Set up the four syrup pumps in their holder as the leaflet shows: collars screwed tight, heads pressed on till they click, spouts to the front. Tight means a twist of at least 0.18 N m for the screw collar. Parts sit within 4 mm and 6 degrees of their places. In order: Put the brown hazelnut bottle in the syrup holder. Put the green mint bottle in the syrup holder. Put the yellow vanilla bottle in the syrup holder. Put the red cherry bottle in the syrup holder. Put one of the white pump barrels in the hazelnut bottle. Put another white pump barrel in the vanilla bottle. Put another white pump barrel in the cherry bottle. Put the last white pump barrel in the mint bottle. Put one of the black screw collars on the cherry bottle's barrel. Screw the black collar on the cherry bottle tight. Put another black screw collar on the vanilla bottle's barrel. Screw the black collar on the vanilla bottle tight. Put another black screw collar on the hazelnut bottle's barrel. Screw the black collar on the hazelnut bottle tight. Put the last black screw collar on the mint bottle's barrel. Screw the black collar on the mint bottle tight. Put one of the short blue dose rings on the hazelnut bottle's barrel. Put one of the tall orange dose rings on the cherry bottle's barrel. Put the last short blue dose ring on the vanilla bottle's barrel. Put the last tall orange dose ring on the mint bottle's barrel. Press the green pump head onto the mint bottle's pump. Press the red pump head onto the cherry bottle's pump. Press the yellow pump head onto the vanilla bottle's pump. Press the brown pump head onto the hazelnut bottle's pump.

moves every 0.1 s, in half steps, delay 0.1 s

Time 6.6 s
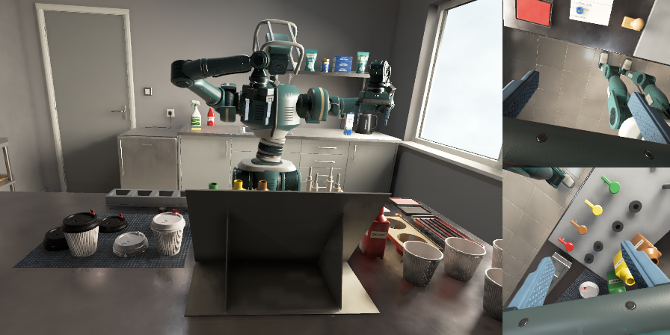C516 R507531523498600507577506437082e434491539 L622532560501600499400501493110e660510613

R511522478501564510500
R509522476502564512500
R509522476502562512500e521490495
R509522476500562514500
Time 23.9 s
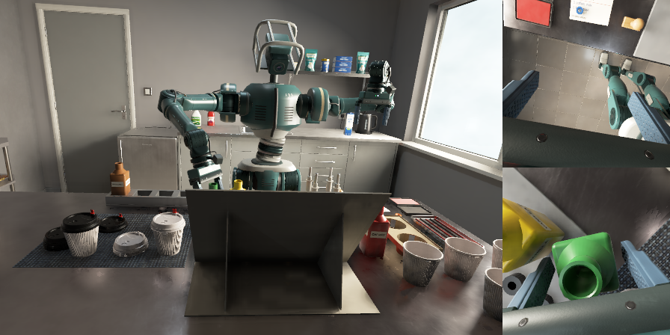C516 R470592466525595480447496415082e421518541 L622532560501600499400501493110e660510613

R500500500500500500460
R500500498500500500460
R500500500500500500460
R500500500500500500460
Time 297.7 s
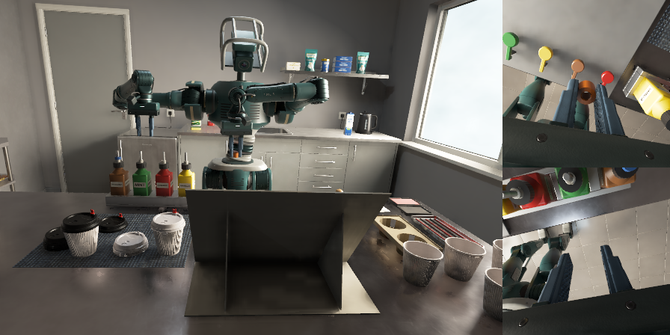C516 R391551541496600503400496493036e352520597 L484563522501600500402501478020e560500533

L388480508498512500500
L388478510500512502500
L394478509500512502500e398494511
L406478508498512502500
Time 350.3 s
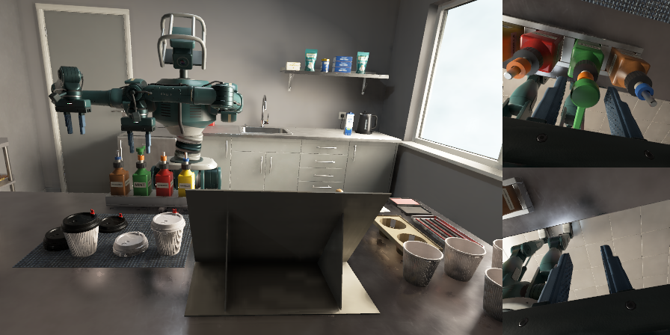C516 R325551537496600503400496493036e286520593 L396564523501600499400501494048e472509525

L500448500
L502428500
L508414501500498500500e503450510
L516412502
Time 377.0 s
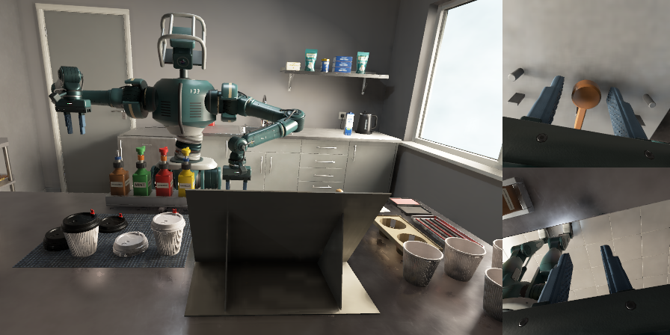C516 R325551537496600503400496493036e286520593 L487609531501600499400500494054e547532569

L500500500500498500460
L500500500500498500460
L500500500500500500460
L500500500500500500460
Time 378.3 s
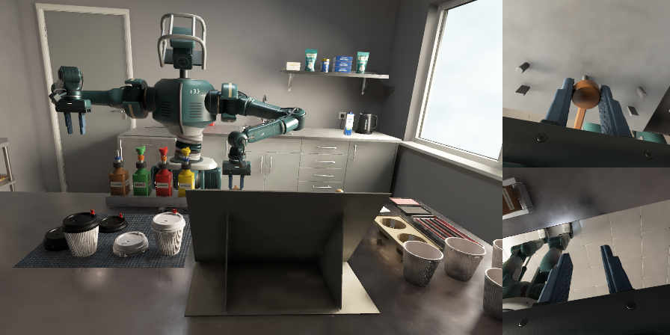C516 R325551537496600503400496493036e286520593 L486603531500600499400500493031e548530570

L500480500
L500492500
hold
hold
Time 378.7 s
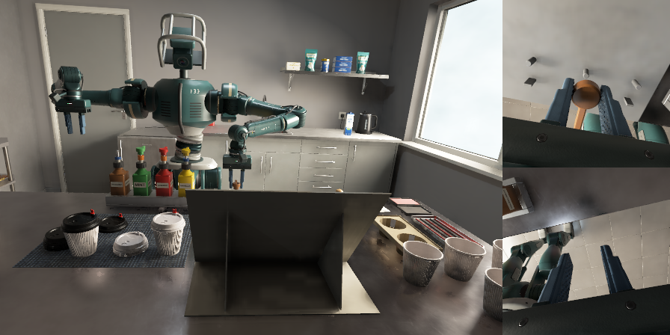C516 R325551537496600503400496493036e286520593 L486598531500600499400500493031e548529570

B500498500
B500492500
B500483500
B500475500
B500471500
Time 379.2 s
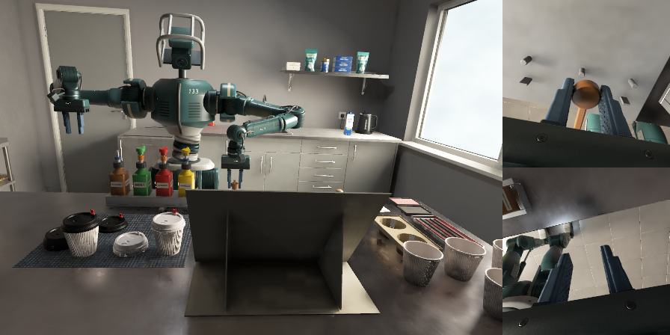C516 R323550537496600503400496493036e283520592 L484598531500600499400500493031e545529570

B500472500
B500478500
B500486500
hold
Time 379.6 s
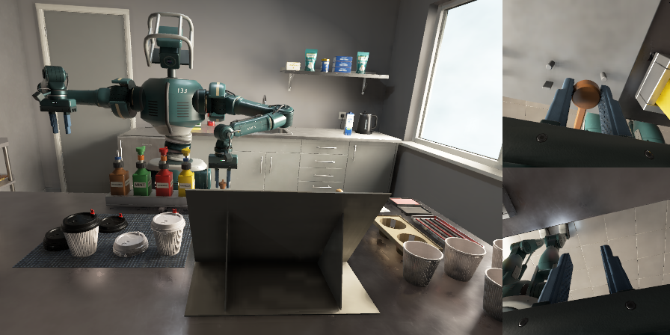C516 R312551536496600503400496493036e272520592 L473598531501600499400501493031e534529569

hold
hold
hold
hold
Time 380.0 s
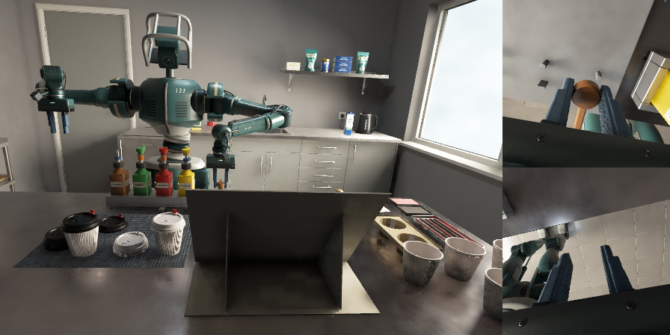C516 R310551536496600503400496493036e271520592 L471598531500600499400500493031e533529569

L496480501
L492458499
L488432498
L484412498
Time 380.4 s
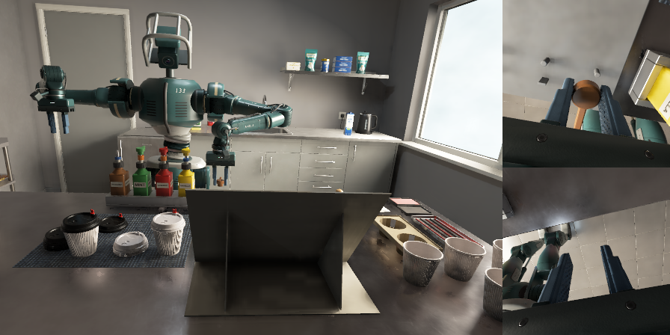C516 R310551536496600503400496493036e271520592 L470594530500600499400500493031e533528569

L480396499
L477390497
Re498500500 L478388499e488458473
L476390500e483456470
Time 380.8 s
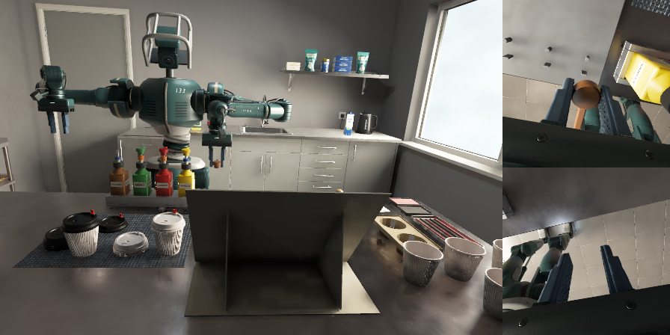C516 R310551536496600503400496493036e271520592 L466573530500600499400500493031e532522566

L467400499e476456463
L455416496
L432442494
L412462491
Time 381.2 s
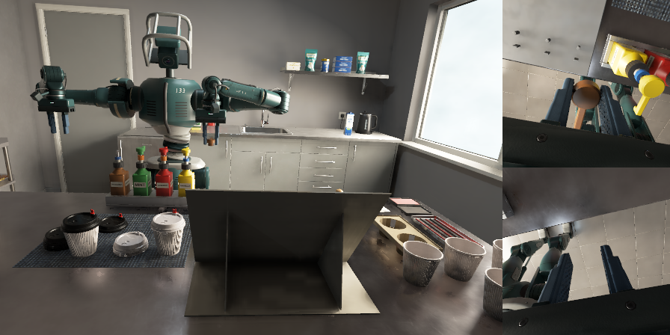C516 R310551536496600503400496493036e271520592 L460553530501600499400501493031e527513558

L397484489500502500500
L389494486
L383502487
L383502489e400482436
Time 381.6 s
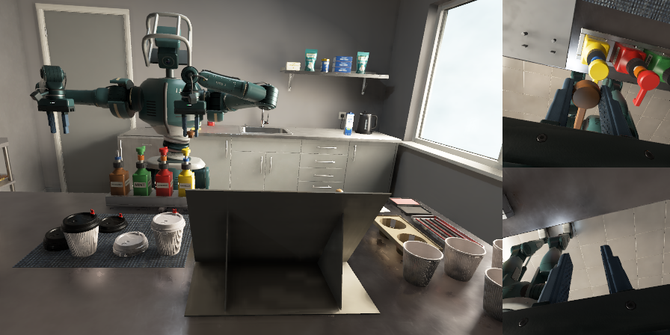C516 R310551536496600503400496493036e271520592 L439547528501600499400501494031e512508542

L383502489e397482446
L385502490e394486455
L385502489e394490463
L385500489e391490472
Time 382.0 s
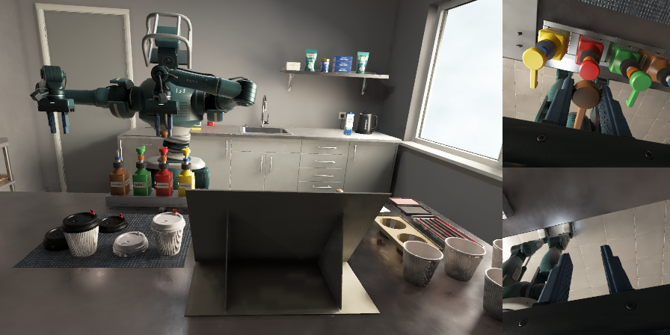C516 R310551536496600503400496493036e271520592 L418548526501600500400501494031e490505530

L385502489e390492480
L387506488e389496488
L395516487e396502495
L407524487
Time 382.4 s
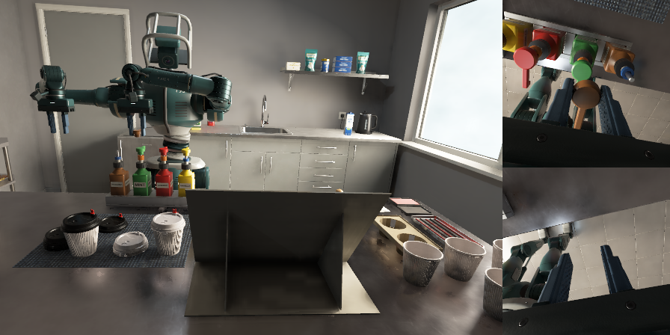C516 R310551536496600503400496493036e271520592 L391548523501600500400501494031e467503525

L430528490
L452526493
L475516496
hold
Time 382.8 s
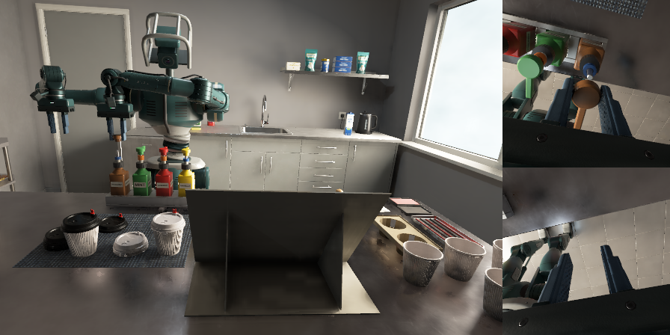C516 R310551536496600503400496493036e271520592 L376553521501600499400501494031e451505526

hold
hold
hold
L502508500
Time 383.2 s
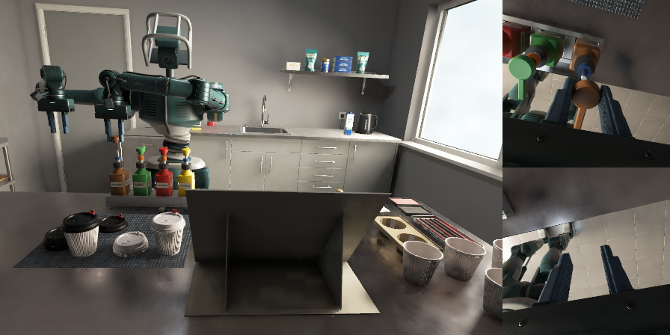C516 R310551536496600503400496493036e271520592 L375554521500600499400500494031e451506526

L502514500
L502522502
L502526502
L500524502
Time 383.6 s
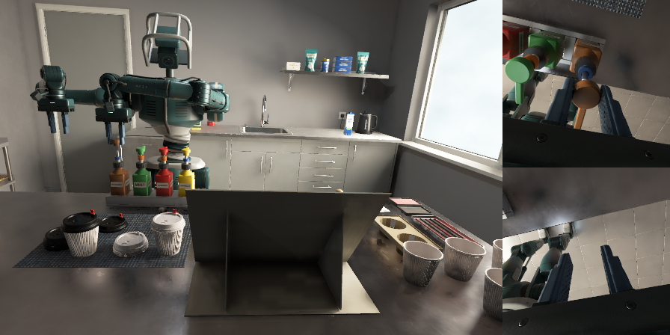C516 R310551536496600503400496493036e271520592 L375557521501600499400501494031e451507525

L500520500
L500518500
L500516500
L500514500
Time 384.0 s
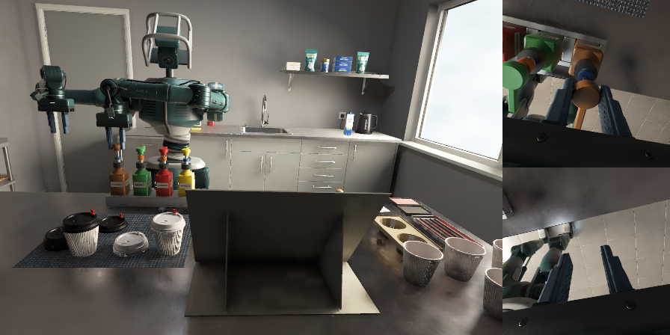C516 R310551536496600503400496493036e271520592 L375562521501600499400501494031e451510525

L500516500
L500520500
L500522500
L500524500
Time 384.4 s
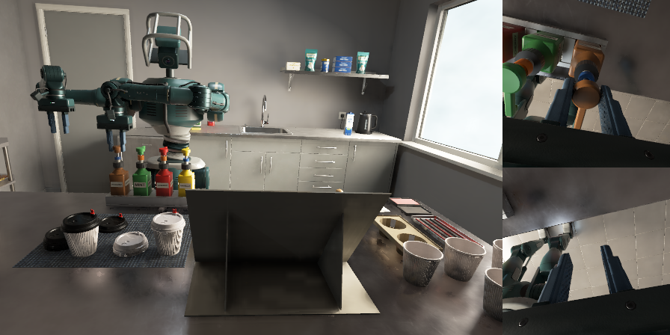C516 R310551536496600502400496493036e271520592 L375564522501600499400500494031e451511525

L500522500
hold
hold
L500512498502500498500
L500504498
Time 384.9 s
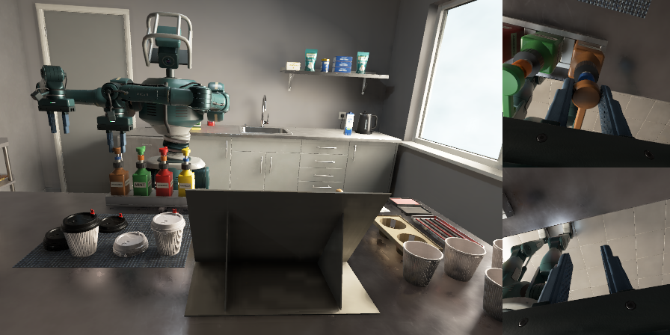C516 R310551536496600502400496493036e271520592 L375564522500600499400500494031e452512525

L500496500
L500490500e502486502
hold
L500494500
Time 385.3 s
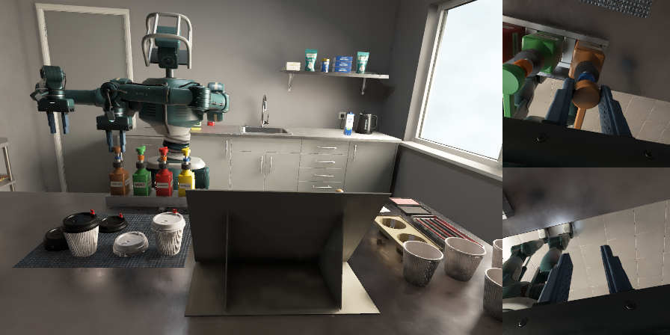C516 R310551536496600503400496493036e271520592 L375564521501600499400501494031e451511525

hold
hold
hold
L500502500
L500506500
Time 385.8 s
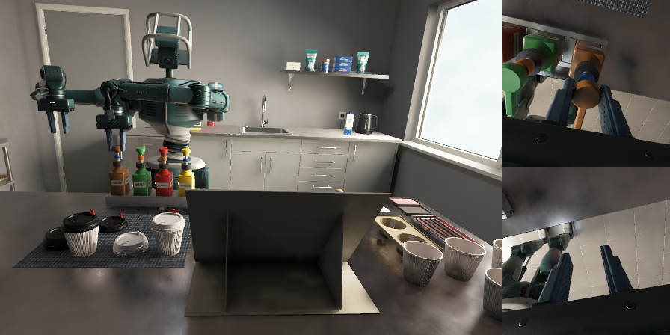C516 R310551536496600503400496493036e271520592 L375563521501600499400501494031e451510525

L500508500
L500508500500500500517
hold
hold
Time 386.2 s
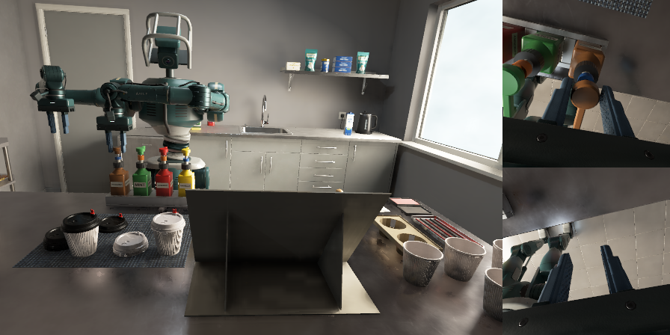C516 R310551536496600503400496493036e271520592 L375564521501600499400501494039e451511525

hold
L500498500
L500488500
L498474502500500500532
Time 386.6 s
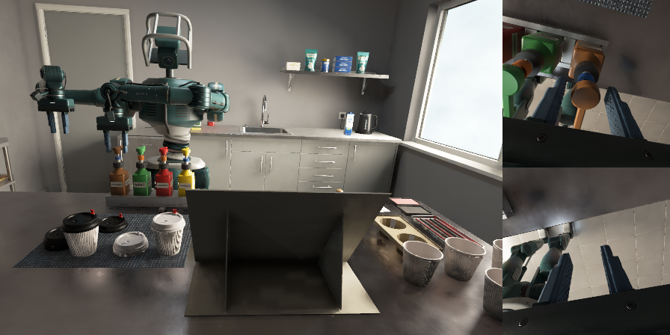C516 R310551536496600503400496493036e271520592 L375564521501600499400501494048e451511525

L498460512
L498450525
L497448547
L495452563
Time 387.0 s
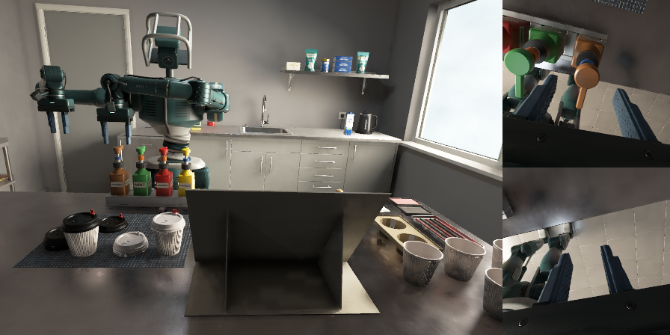C516 R310551536496600503400496493036e271520592 L375555525501600499400501494073e451507526

L495460576
L493468576
L495478561
L498484543
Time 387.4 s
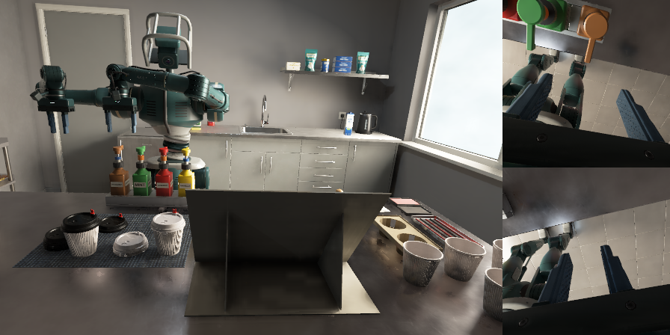C516 R310551536496600503400496493036e271520592 L374548538501600499400501494080e449502527

L499492522e497486505
Le500490502
L500500500
hold
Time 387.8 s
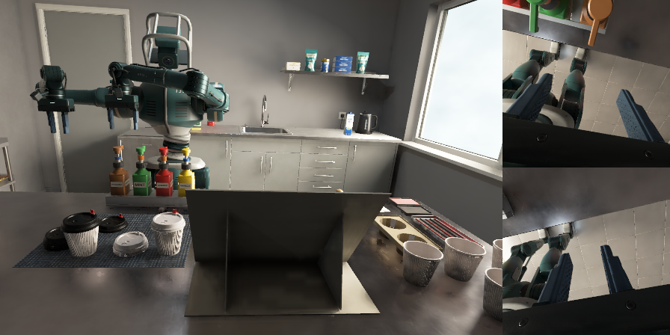C516 R310550536496600503400496493036e271520592 L373546544501600499400501494080e448499528

hold
hold
hold
hold
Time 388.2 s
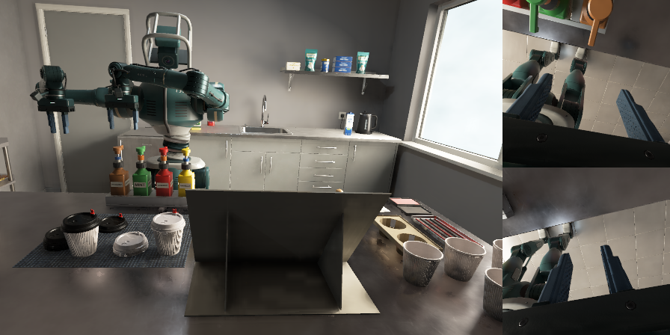C516 R310551536496600503400496493036e271520592 L373546544501600499400501494080e448499528

hold
hold
hold
hold
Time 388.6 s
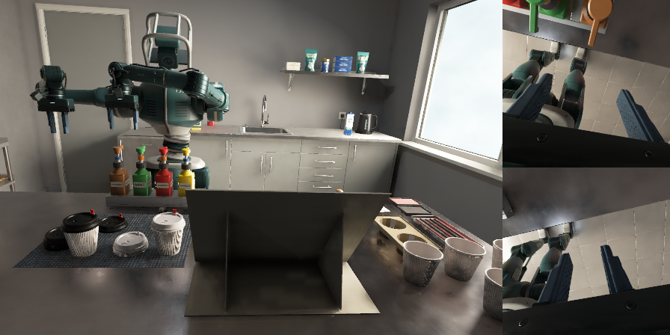C516 R310551536496600503400496493036e271520592 L373546544501600499400501494080e448499528

done
